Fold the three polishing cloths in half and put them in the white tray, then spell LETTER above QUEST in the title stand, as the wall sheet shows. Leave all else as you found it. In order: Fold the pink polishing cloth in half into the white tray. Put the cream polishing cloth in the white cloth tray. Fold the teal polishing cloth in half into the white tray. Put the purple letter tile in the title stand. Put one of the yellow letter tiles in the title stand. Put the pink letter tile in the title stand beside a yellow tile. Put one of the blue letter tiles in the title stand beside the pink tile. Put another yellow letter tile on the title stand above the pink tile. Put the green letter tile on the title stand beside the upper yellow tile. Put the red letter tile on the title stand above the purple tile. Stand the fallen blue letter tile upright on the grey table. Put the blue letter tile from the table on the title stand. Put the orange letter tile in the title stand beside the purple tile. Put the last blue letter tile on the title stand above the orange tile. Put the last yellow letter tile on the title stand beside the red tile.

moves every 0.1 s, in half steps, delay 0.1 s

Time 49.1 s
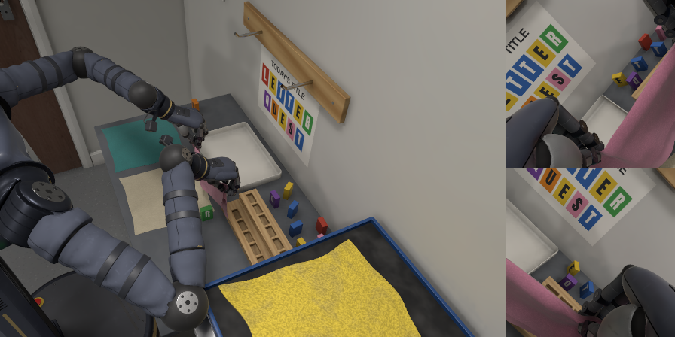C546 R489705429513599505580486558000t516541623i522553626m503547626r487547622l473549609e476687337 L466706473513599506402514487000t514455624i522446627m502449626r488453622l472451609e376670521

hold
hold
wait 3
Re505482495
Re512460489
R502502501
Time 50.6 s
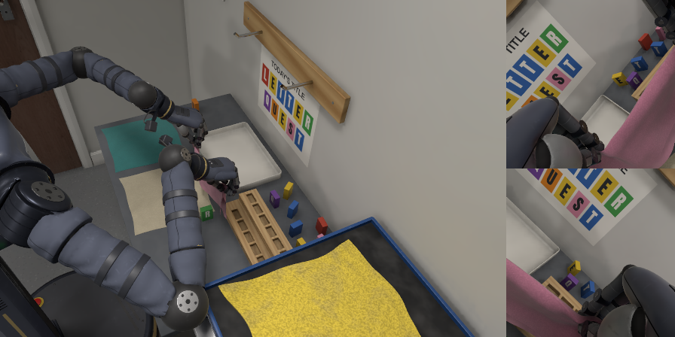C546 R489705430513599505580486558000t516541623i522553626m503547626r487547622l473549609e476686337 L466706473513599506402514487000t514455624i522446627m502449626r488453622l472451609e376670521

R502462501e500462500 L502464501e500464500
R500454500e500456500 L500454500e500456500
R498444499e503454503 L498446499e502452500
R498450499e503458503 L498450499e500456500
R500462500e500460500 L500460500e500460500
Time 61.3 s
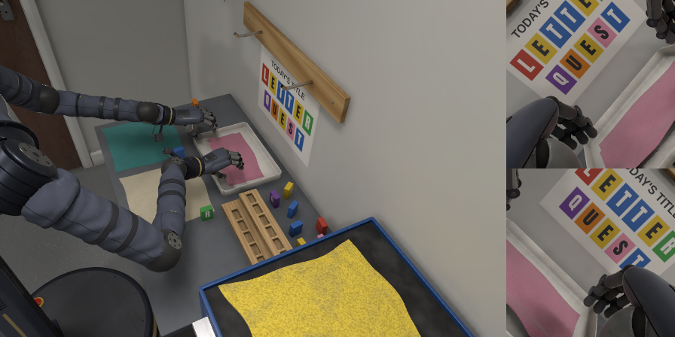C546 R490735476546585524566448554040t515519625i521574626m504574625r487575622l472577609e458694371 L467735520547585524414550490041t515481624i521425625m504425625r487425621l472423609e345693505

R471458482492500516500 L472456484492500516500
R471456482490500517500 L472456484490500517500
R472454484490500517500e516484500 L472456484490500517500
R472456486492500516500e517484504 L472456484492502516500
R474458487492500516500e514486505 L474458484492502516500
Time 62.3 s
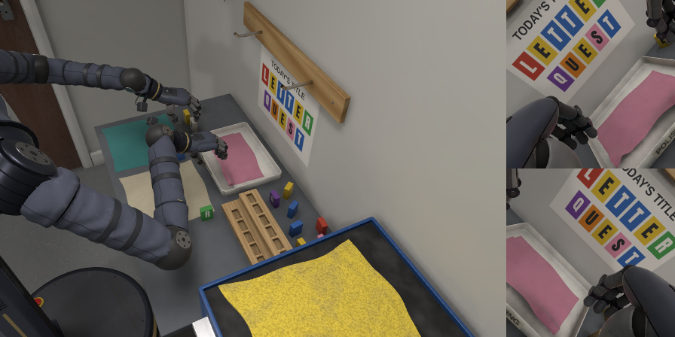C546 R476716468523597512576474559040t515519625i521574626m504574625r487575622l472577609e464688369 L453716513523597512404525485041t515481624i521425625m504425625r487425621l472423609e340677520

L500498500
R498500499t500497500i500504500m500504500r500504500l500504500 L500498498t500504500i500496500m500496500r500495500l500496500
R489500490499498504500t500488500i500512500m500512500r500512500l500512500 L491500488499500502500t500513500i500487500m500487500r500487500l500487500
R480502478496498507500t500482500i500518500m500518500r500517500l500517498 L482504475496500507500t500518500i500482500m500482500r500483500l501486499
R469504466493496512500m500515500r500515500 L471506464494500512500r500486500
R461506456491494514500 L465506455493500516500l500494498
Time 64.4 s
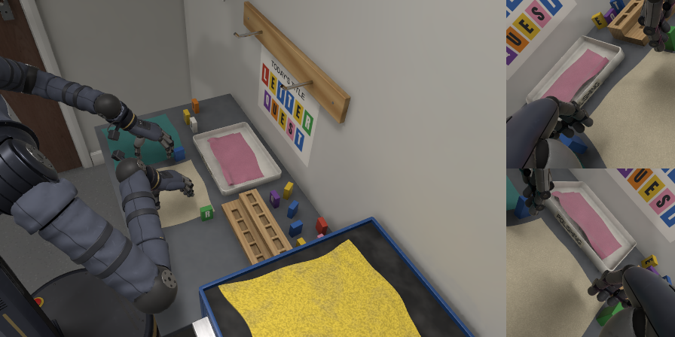C546 R449731440500600500570500571078t515501625i521593626m504593625r487594622l472594607e459690346 L429731484501600500401501483078t515500624i521407625m504407625r487406622l472405607e332684516

R498524500 L501524496
R498538500 L501538496
R500546502 L500548498
R500550502 L500552498
R500548502 L501548498500500500500
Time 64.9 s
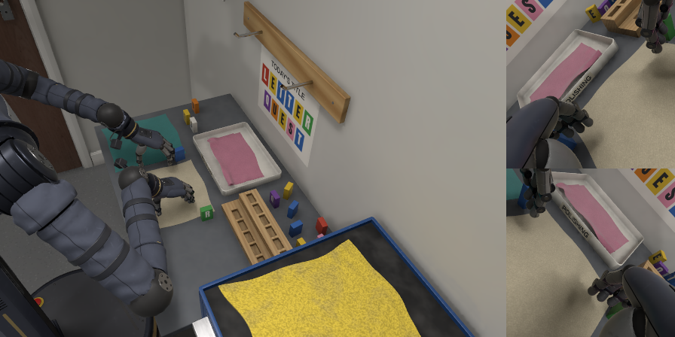C546 R449740441500600500570500571078t515501625i521593626m504593625r487594622l472594607e457692345 L429740483501600500401501484078t515500624i521407625m504407625r487406622l472405607e331687513

R500536500e496502499 L501536498
R498526500 L500526498
R500518500 L500518500
R500512500 L500512500
R500508500 L500508500
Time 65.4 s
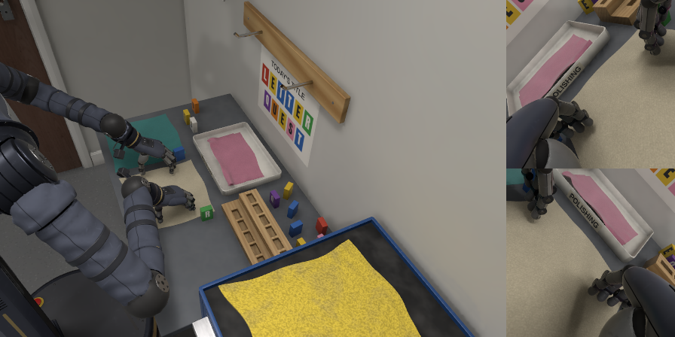C546 R449749441500600500570500571078t515501625i521593626m504593625r487594622l472594607e455694345 L429748483500600500401500484078t515500624i521407625m504407625r487406622l472405607e331690510

R498508500 L500508500
R498508500 L500510498
R500506500 L498508499
L498504500
R500500500 L500502500
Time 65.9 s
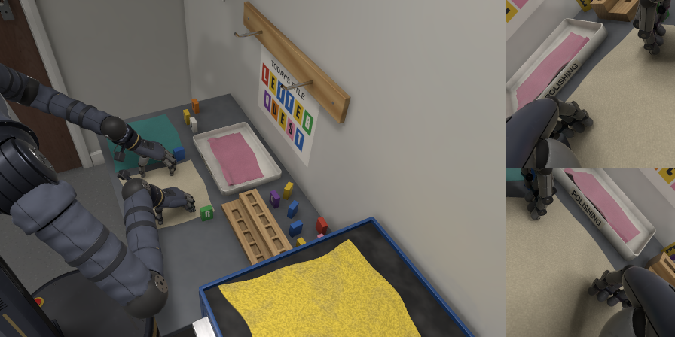C546 R448750441500600500570500571078t515501625i521593626m504593625r487594622l472594607e454694345 L429751483501600500401500484078t515500624i521407625m504407625r487406622l472405607e331690509

hold
hold
Rt500504500i500497500m500496500r500496500l500496501 Lt500494500i500505500m500504500r500504500l500504501
Rm500495500r500495500l500496502 Li500506500m500505500r500505500
R500502500t500504500i500496500l500496501 L502500500t500494500i500506500r500505500l500505502
Rt500504500i500496500m500495500r500495500l500492501 Lt500494500i500506500m500505500r500505500l500504500
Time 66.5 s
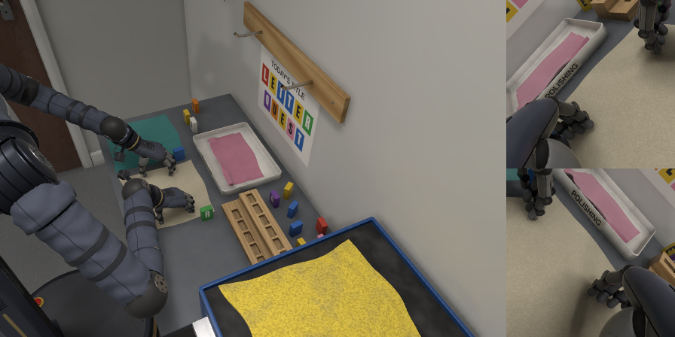C546 R448751441500600500570500571071t515504625i521590626m504590625r487589622l472590609e454694345 L429751483501600500401501483068t515494624i521412625m504411625r487411622l473412610e331690509

Rt500504500m500495500r500495500l500493501 Lt500495500i500506500m500505500r500505500
Rt500504500i500496500r500495500l500494500 Lt500495500i500506500m500505500r500505500l500502499
Rt500504500i500496500m500495500r500495500l500496500 Lt500495500i500505500m500505500r500505500l500504500
Rt500504500i500496500m500495500r500495500l500496500 Lt500496500i500505500m500505500r500505500l500505500
Rt500504500i500496500m500495500r500495500l500495500 Lt500496500i500505500m500505500r500505500l500505500
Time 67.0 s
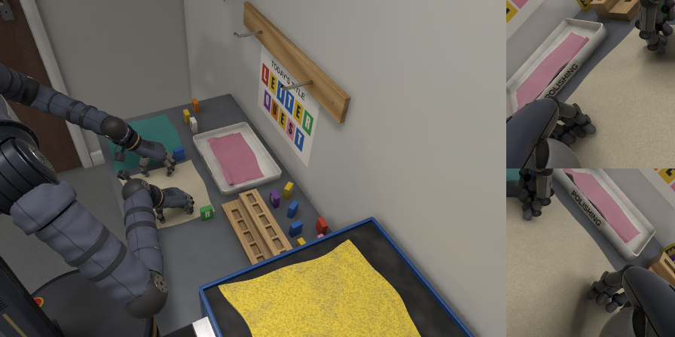C546 R448751441500600500570500571062t515509624i521584626m504587625r487583622l472581609e454694345 L429751483501600500401501484055t515488624i521420625m504416626r487418622l473417609e331690509

Rt500504500i500496500m500495500r500495500 Lt500496500i500505500m500505500r500505500l500504500
Rt500504500i500496500m500495500r500495500l500496500 Lt500496500i500505500m500505500r500505500l500505500
Rt500504500i500495500m500495500r500495500l500495500 Lt500496500i500505500m500505500r500505500l500505500
Rt500505500i500495500m500495500r500495500 Lt500496500i500504500m500505500r500505500l500505500
Ri500495500m500495500r500495500l500495500 Lt500496500i500504500m500505500r500505500l500505500
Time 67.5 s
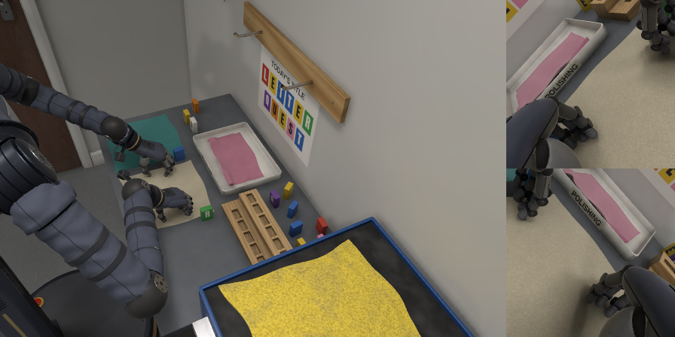C546 R448751441500600500570500571053t515513625i521578626m504583625r487575622l472574609e454694345 L429751483501600500401501484042t515482624i521428625m504423626r487425622l473425609e331690509

Rt500505500i500494500m500495500r500495500l500495500 Lt500496500i500504500m500506500r500505500l500505500
Rt500505500i500494500m500495500r500495500l500495500 Lt500496500i500504500m500506499r500505500l500505500
Rt500505500i500494500m500495500r500495500l500495500 Lt500496500i500504500m500506499r500505500l500505500
Rt500505500i500494500m500494500r500495500l500494500 Lt500496500i500504500m500505500r500505500l500505500
Rt500506500i500493500m500494500r500495500l500494500 Lt499496500i500504500m500504500r500505500l500505500
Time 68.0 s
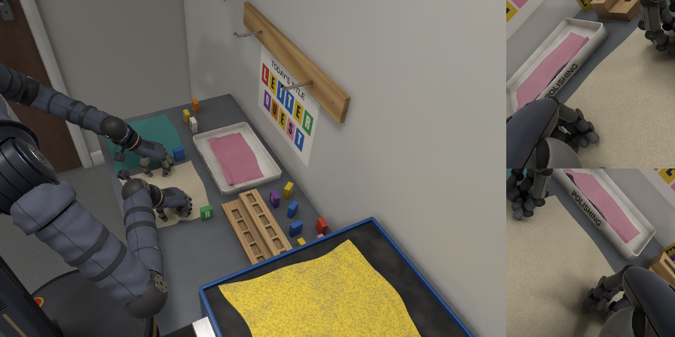C546 R448750441500600500570500571042t515518625i521570626m504579626r487567622l472567609e454694345 L429751483501600500401501484029t515476624i521434625m504431625r488433622l473432609e331690509

Rt500506500i500492500m500494500r500494500l501494500 Lt500496500i500505500m500504500r500505500l500505500
Rt500506500i500491499m500494500r500494500l501494500 Lt500495500i500505500m500505500r500505500l500505500
Rt500506500i500496499m500494500r500494500l500494500 Lt500495500i500505500r500505500l500505500
Rt500506500m500494500r500494500l500494500 Lt500495500i500505500m500504500r500505500l500505500
Rt500507499m500494499r500494500l500494500 Lt500494500i500505500m500505500r500505500l500505500
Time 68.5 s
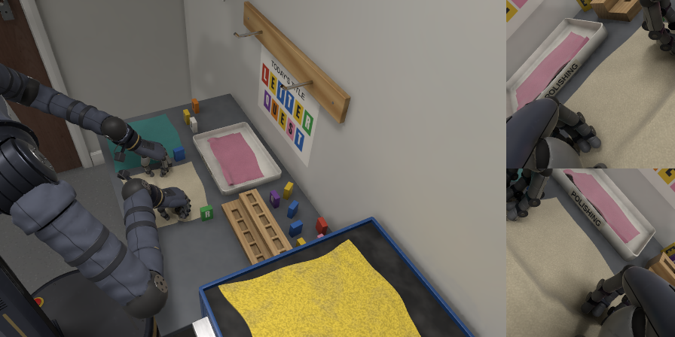C546 R448750441500600500570500571025t515526625i521564626m504568626r487558622l472556610e454694345 L429751483500600500401500483016t515470624i521441625m505438625r487441622l472441609e331690509

Rt500507500m500494500r500494500l500494500 Lt500495500i500505500r500505500l500505500
Rt500507500m500494500r500494500l500495500 Lt500495500i500505500m499505500r500505500l500505500
Rt500502499m500495500r500494500 Lt500495500i500506500m499505500r500505500l500505500
Rm500494500r500495499 Lt500495500i500506500m500505500r500505500l500505500
Rm500494500 Lt500495500i500506499m500505500r500505500l500504500
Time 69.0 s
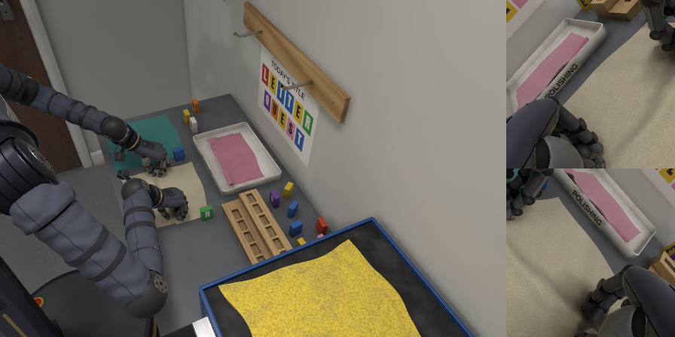C546 R448750441500600500570501571019t515528625i521564626m504560625r487550622l472550610e454694345 L429751483501600500401501484002t515463625i521448626m504445625r487448622l472448609e331690509

Rm500495500 Lt500494500m500505500r500504500
Rt500501500m500494500 Lt500493500i500503499m500505500
Rm500494500 Lt500492499m500505500
Rm500493499 Lt500492499i500501500m500502500
Rt500503500i500498500m500498499r500505500l500503500 Lt500491497i500504499m500501499
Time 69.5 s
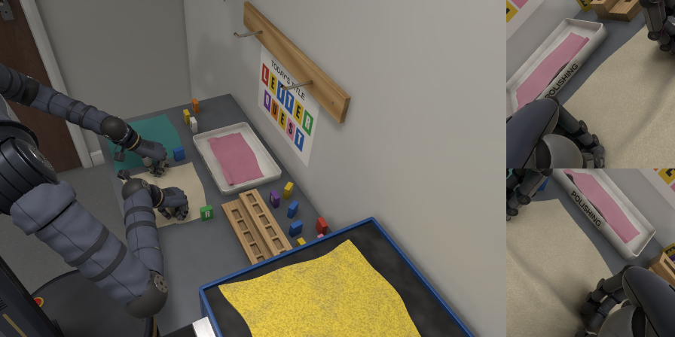C546 R448750441500600500570500571015t515530624i521564626m504554626r487547621l472549610e454694345 L429751483500600500401500483000t515460626i521450626m504452626r487453622l472451609e331690509

Rt500508499i500496499m500498498l500505500 Lt501487495i499507497m501502498
Rt501512497i500493498m500498498r500504500l500504500 Lt501483494i499510496m501505498
Rt501512497i500492498m500497499r500500501
hold
Rm501497499r500499500l500499500
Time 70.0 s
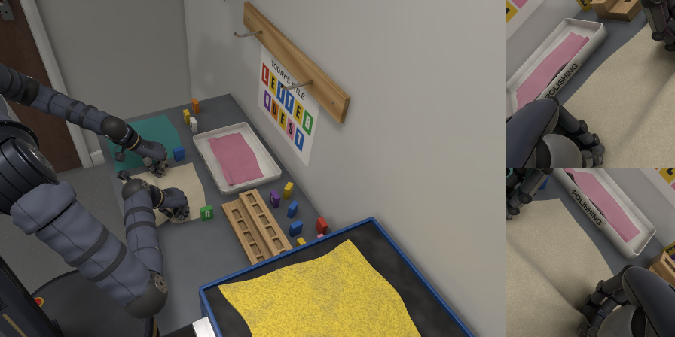C546 R448751441500600500570500571000t516540622i521557624m504551625r487552622l472554610e454694345 L429751483500600500401500483000t515457625i522449626m504453625r487453622l472451609e331690509

Rt500505499i500498500m501497499r500499500
Rl500498500
Rm500496499r500499500
R500498500t501517493i499491497m500493497r500498500 L500496500t503474489i497516493m500507496
R500496500t504530484i499484493m501489495l500499500 L500488500t505461480i496523489m501511494
R500496500t505534479i499481491m501487493l500499500 L500480500t506457474i495526486m501512492
R500496500t504534480 L500480500m502511493e503490512
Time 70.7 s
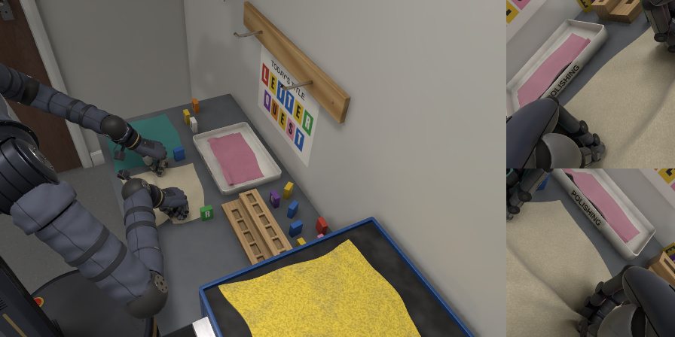C546 R448750441500600500570500571000t517542622i521556624m505550626r487549622l472551610e454694345 L429749483501600500401501484000t514451624i523449626m503454625r487453622l472451609e331690509

Rr500499500l500499500 L500482502t507461476i495526486
R500498500i503480491m500486493 L500482502t501506501i498500500m500496500r500496500l500497500
Rl500499500 L500488502t501507501l500496500
Ri503479490r500499500 L500496500
Rt506533480i504478490m502487493l501499500 L500498500t502495498i499507497m500500499
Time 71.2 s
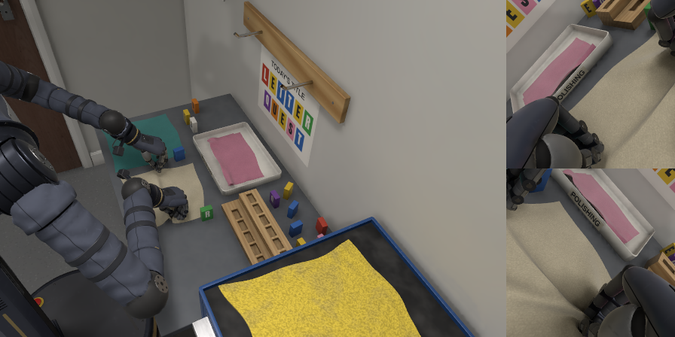C546 R448750441500600500570500571000t515544622i516557624m503548625r487548622l472550610e454694345 L429745483501600500401501483000t514454624i521447626m504452624r487450622l472448609e331688511

R500500500 Lt503478490i498516493m500504498
Ri499477490 Lt504473486i498518491m501505497
Rt504533480 Lt505474486i498520491m501506497
Rt503532480 Lt505478488i499518492m501505497
Ri499475489 Lt505474486i497520491m500507497
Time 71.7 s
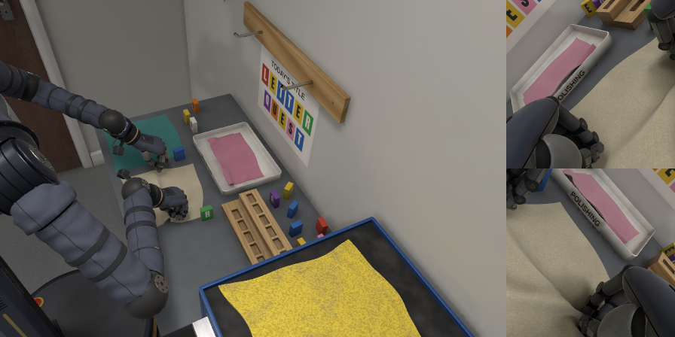C546 R448750441500600500570500571000t518547621i521559626m505541622r487547622l473549610e454694345 L429745483501600500401500483000t514451622i523448626m504452624r487449622l472447609e331688512

Lt504476487i495517492m500506497
Li494511495
Lt503488494i496509496m501504498
Lt503489494i496509496
Rt503531481 Lt502492496i495507497
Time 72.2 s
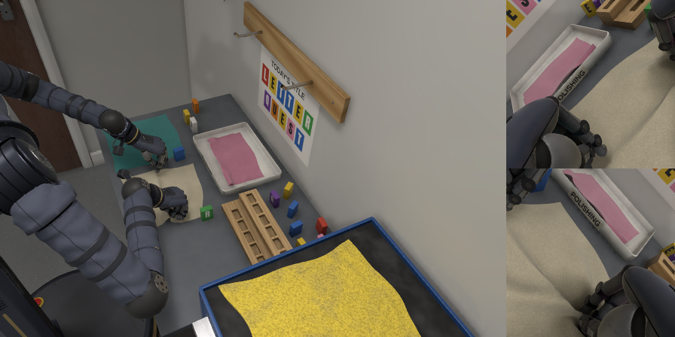C546 R448750441500600500570500571000t518547621i522559626m505541622r487547622l473549610e454694345 L430745483501600500401500484000t514444620i523452625m503452624r487449622l472447609e331688512

Lt504490495i498511495
hold
Lt504491495i499511495
Ri498474488 Lt504490495i499511495
Lt504489494i499512495
Lt504487493i498512494m501505497
Rt503531480 Lt504488493
Lt504489494i499512495m501504498
Lt506485491i501515493m502507496
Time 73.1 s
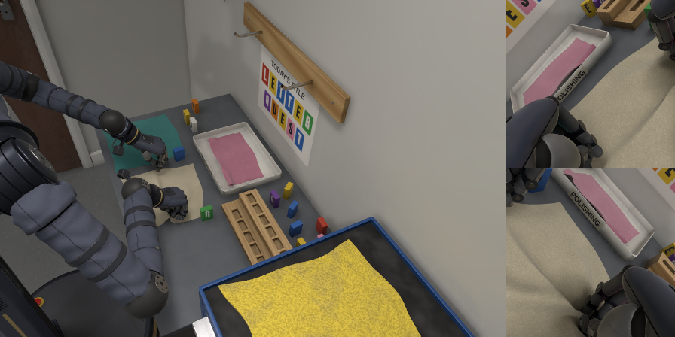C546 R448750441500600500570500571000t518547621i521559626m505541622r487547622l473549610e454694345 L430745483501600500401500484000t512443619i519451624m502451624r487449622l472447609e331688512

Lt506484491i499515493
Lt504488494i497511495m501504498
Lt505487492i499512494m502505497
Lt504489494i498510495m502504498
hold
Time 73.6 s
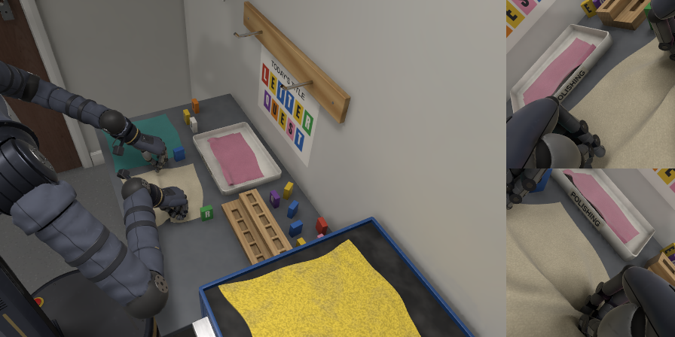C546 R448750441500600500570500571000t518547621i521559626m505541622r487547622l473549610e454694345 L430745483501600500401500484000t513443619i520453624m503452624r487449622l472447609e331688512

Lt506481488i499516492m501508496
Lt504481488i496514493
Lt504483489i496512494m501507496
Lt505488493i498511495m502505497
hold
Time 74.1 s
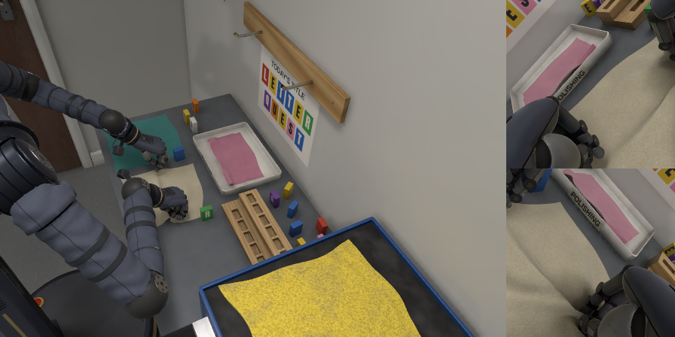C546 R448750441500600500570500571000t518547621i521559626m505541622r487547622l473549610e454694345 L430745483501600500401500484000t513441618i521454624m503452624r487449622l472447609e331688512

Lt505485490i498513493m501507496
Lt504485491
Lt504484490
Lt506482489i498514493
Li498514493
Lt506483489i498514493
Lt505486492i498512494m502506497
Lt505488493i498511495
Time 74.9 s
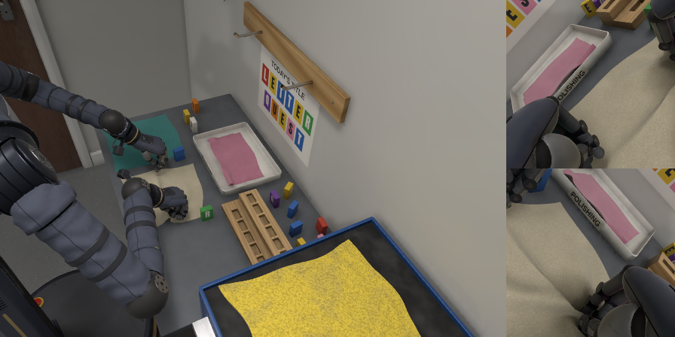C546 R448750441500600500570500571000t518547621i521559626m505541622r487547622l473549610e454694345 L430745483501600500401500484000t513441618i521454624m503452624r487449622l472447609e331688512

L499502496500498500500t503503501i499499500m500494501r499490502l498490502
L499502494500496500500t500532508i498477504m499474504r499472502l497475502
L498502492500496500500t498556507i499456503m499462502r499462500l500464499
L498502492500496500500i500462502m499459501r501471499l500472497
L498502492500496500500t502545503i499468500m501474499l503483496
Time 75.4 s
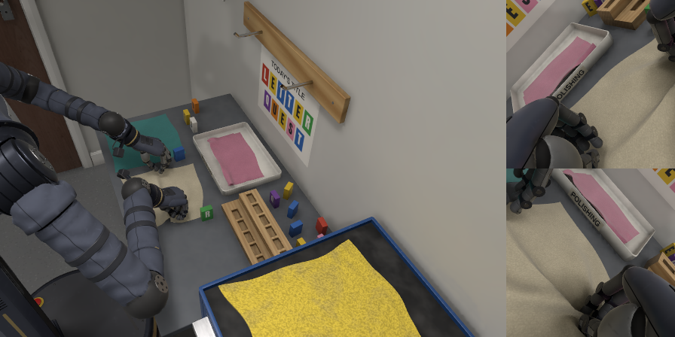C546 R448750441500600500570500571000t518547621i521559626m505541622r487547622l473549610e454694345 L429745481501600500402500481050t514483626i523419628m503418627r486414623l470413610e331690510

L499502494500496500500i498488498m501489499r501493498l502492497
L499506496500496500500t501506499
L500510498i499497499r500497499
L500512498
L500514498
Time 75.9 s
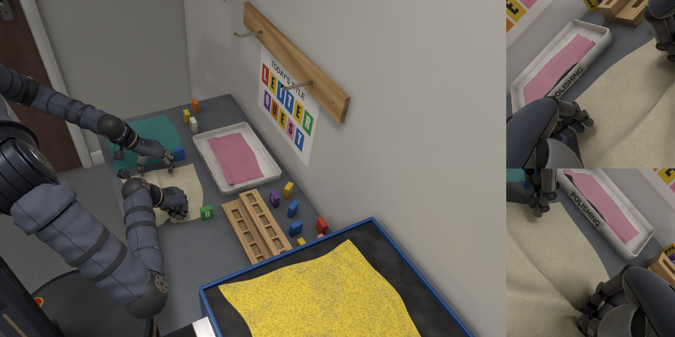C546 R448750441500600500570500571000t518547621i521559626m505541622r487547622l473549610e454694345 L429747480500600500402500478077t515499625i521407625m504407626r487407621l472405607e331691509

L500514500
L500512502
L500510502
L498510500
hold
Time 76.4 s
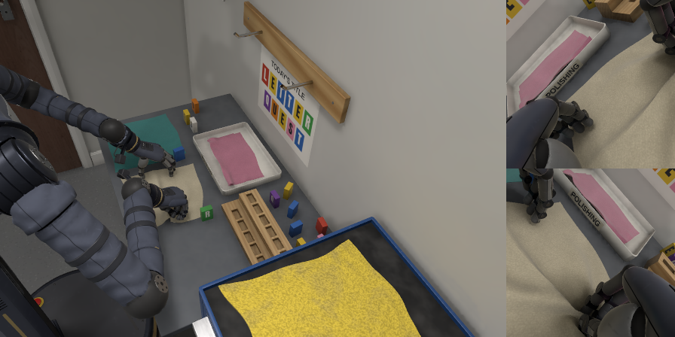C546 R448750441500600500570500571000t518547621i521559626m505541622r487547622l473549610e454694345 L429750481500600500402500478077t515499625i521407625m504407626r487406622l472405607e331692508

hold
hold
Lt500496500i500505500m500505500r500505500l500504502
hold
Li500505500r500505500
Lt500497500i500505500m500505500r500505500l500506501
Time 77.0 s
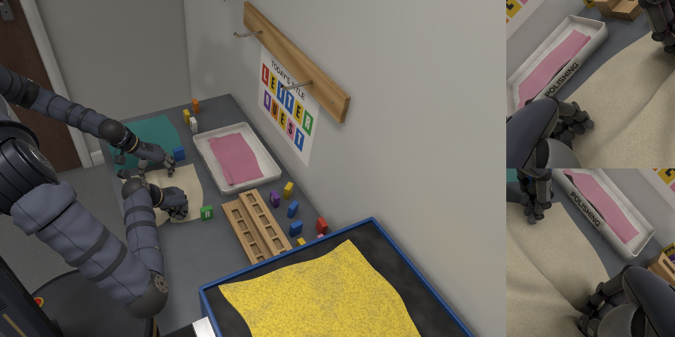C546 R448750441500600500570500571000t518547621i521559626m505541622r487547622l473549610e454694345 L429751480501600500402501478070t515496625i521411625m504410626r487411622l472408608e331692508

Lt500497500i500505500m500505500r500505500l500507501
Lt500497500i500505500m500505500r500505500l500506500
Lt500497500i500505500m500505500r500505500l500505500
Lt500497500i500505500m500505500r500505500l500505500
Lt500496500i500505500m500505500r500505500l500505500
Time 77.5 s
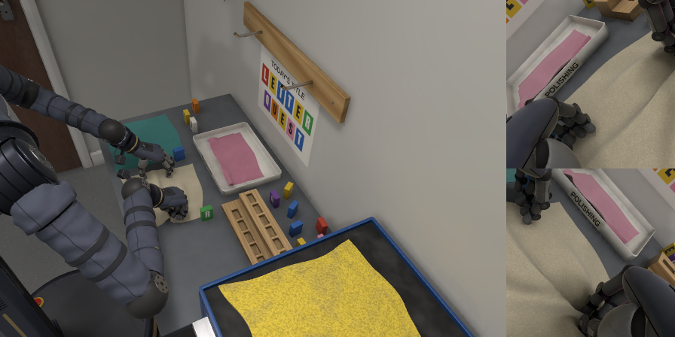C546 R448750441500600500570500571000t518547621i521559626m505541622r487547622l473549610e454694345 L429751480501600500402501478060t515492625i521419625m504416626r487418622l472417609e331692508

Lt500496500i500505500m500505500r500505500l500505500
Lt500496500i500505500m500506500r500505500l500505500
Lt500496500i500505500m500506500r500505500l500505500
Lt500496500i500505500m500506499r500505500l500505500
Lt500495500i500505500m500506499r500505500l500505500
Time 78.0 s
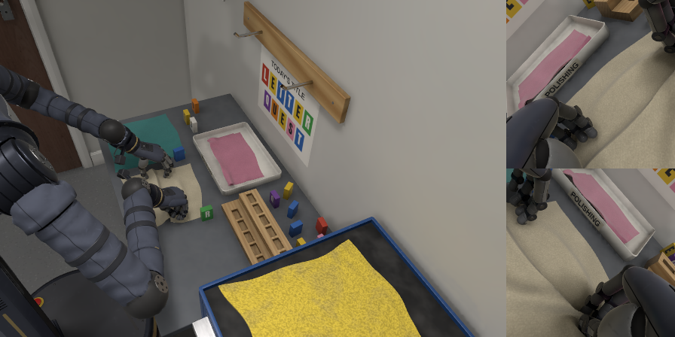C546 R448750441500600500570500571000t518547621i521559626m505541622r487547622l473549610e454694345 L429751481501600500402501478047t515487625i521426625m504423626r487426622l472425609e331692508

Lt500495500i500505500m500506500r500505500l500505500
Lt500495500i500505500m500505500r500505500l500505500
Lt500494500i500505500m500505500r500505500l500505500
Lt500494500i500505500m500505500r500505500l500505500
Lt500494500i500505500m500505500r500505500l500505500
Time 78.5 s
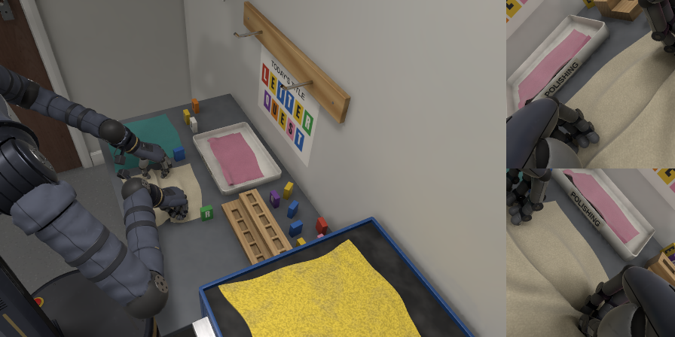C546 R448750441500600500570500571000t518547621i521559626m505541622r487547622l473549610e454694345 L429751480500600500402500478032t515479625i521434625m504431625r487433622l472433609e331692508

Lt500494500i500505500m500505500r500505500l500505500
Lt500493500i500505500m500505500r500505500l500505500
Lt500493500i500505500m500505500r500505500l500505500
Lt500493499i500505500m500505500r500505500l501506500
Lt500493499i500505500m500505500r500505500l501506500
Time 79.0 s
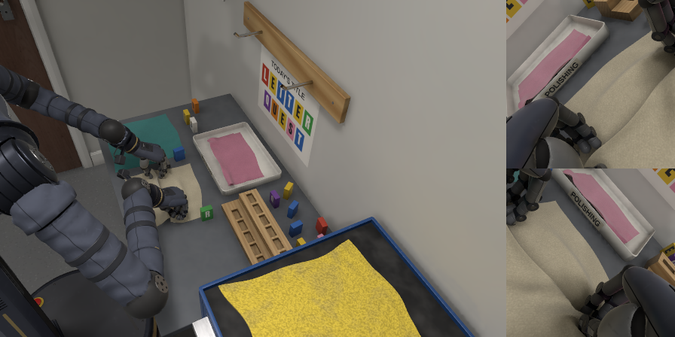C546 R448750441500600500570500571000t518547621i521559626m505541622r487547622l473549610e454694345 L429751480500600500402500478016t515471625i521442625m504439625r487441622l472441609e331692508

Lt500493500i500505500m500505500r500505500l500506500
Lt500495500i500506500m500505500r500505500l500505500
L500500500t500495500i500506500m500505500r500505500l500505500
Lt500494500i500507499m500505500r500505500
Lt500493500i500506498m500505500r500505500
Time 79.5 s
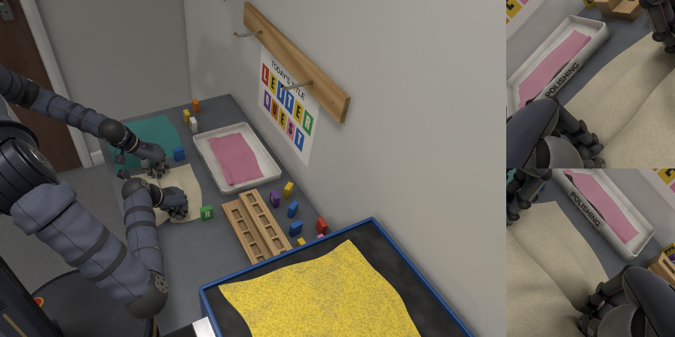C546 R448750441500600500570500571000t518547621i521559626m505541622r487547622l473549610e454694345 L429750481501600500402501478002t515464625i521448626m504447626r487449622l472450609e331692508

Lt500493500m500506500
Lt500494498m500501499
Lt501489496i499507497m500502498
Lt501484495i499510497m500503498
Lt501484495
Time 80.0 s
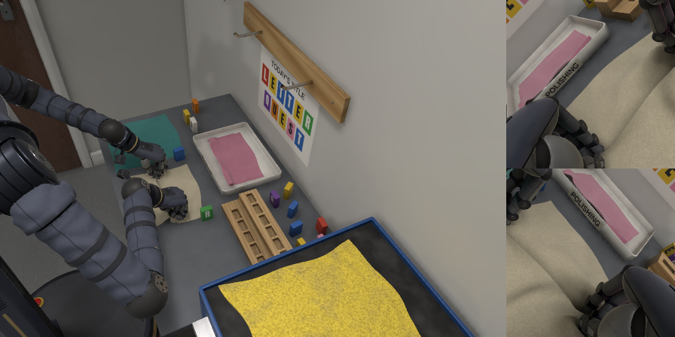C546 R448750441500600500570500571000t518547621i521559626m505541622r487547622l473549610e454694345 L429750481501600500402500478000t515462625i521449626m504450625r487453622l472451609e331692508

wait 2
L500502500i498510496
L500500500t502475490i498515494m500506497
Lt505462480i497522489m501510494
Lt506456474i495525487m501512493
hold
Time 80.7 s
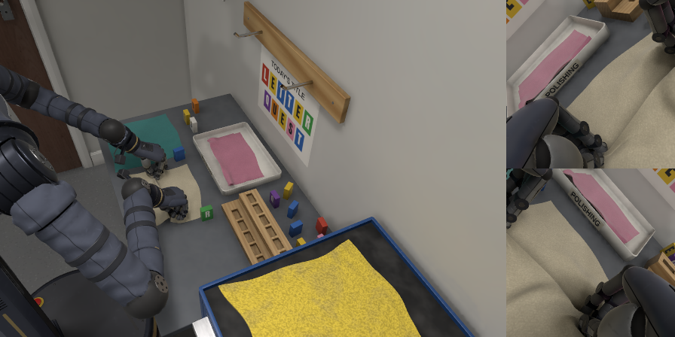C546 R448750441500600500570500571000t518547621i521559626m505541622r487547622l473549610e454694345 L429750480500600500402500478000t515458625i524450626m504451625r487453622l472451609e331692508

Li495525486
Li495526486
hold
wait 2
R500492500 L500492500
R500484500 L500484500
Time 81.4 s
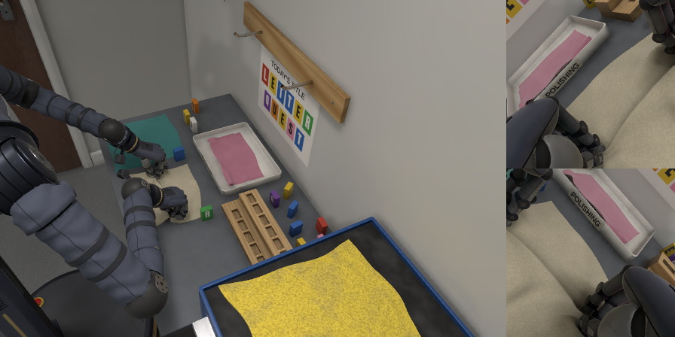C546 R448749441500600500570500571000t518547621i521559626m505541622r487547622l473549610e454694345 L429750480500600500402500478000t515457624i523450626m506450625r487453622l472451609e331692508

R502480500 L500480500
R502482500 L500480498
R502482500 L500480500
R502480500 L502480501
R500480502 L500480502
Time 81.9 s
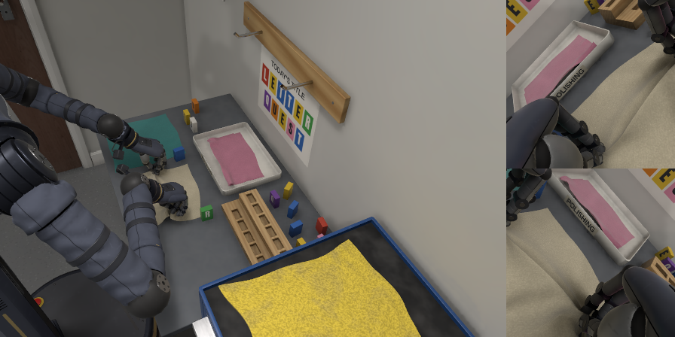C546 R449744441500600500570500571000t518547621i521559626m505541622r487547622l473549610e455693345 L429745480501600500402501478000t515457624i523449626m506450625r487453622l472451609e331691509

R501478504 L498478500
R499472504 L497468505500502500500
R499466504 L497460507
R499464504500502500500e511494514 L497458507e503480520
R499462504e513492513 L496460507
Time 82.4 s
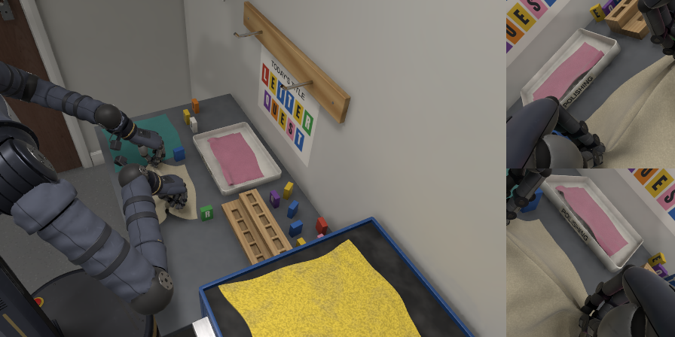C546 R449736442500600500570500571000t518547621i521559626m505541622r487547622l473549610e457693347 L428736481501600500402501479000t515457624i523450626m506450625r487453622l472451609e331688511

R499460506 L497462507
R499460506498502500500 L497462505
R499460504 L497460507
R499460502500502500500 L499460506500502500500
R499460504 L499460506
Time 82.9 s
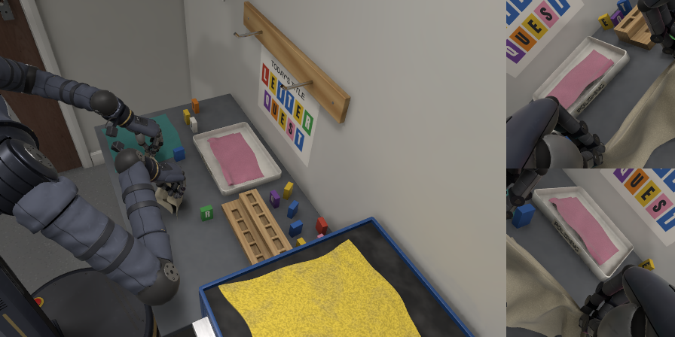C546 R448725443500600500572500570000t518547621i521559626m505541622r487547622l473549610e459691351 L428725483501600500402501479000t516457624i523449626m506450625r487453622l472451609e332684515

R499462506 L499462504
R501470504500502500500 L497470505
R501482504 L499480504
R500492502 L499490502
hold
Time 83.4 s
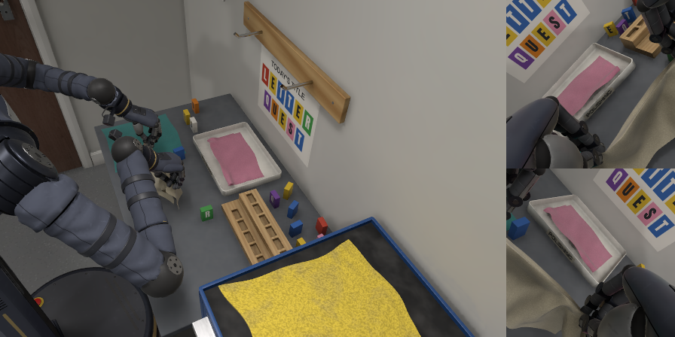C546 R448718445500600500572500569000t518547621i521559626m505541622r487547622l473549610e461691355 L427717484501600500402501480000t516457624i523449626m506450625r487453622l472451609e333681518

hold
hold
hold
hold
hold
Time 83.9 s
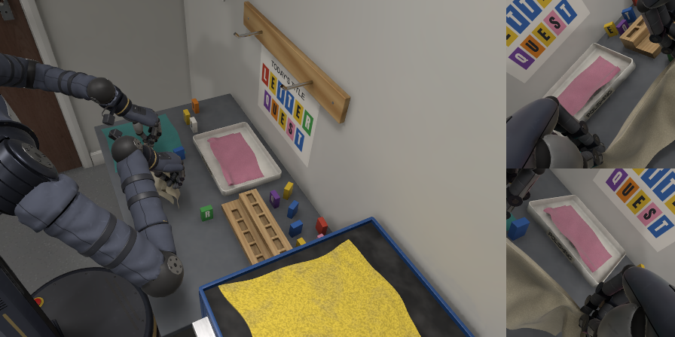C546 R448718445500600500572500569000t518547621i521559626m505541622r487547622l473549610e461691355 L427717484501600500402501480000t516457624i523449626m506450625r487453622l472451609e333680518

hold
hold
hold
hold
hold
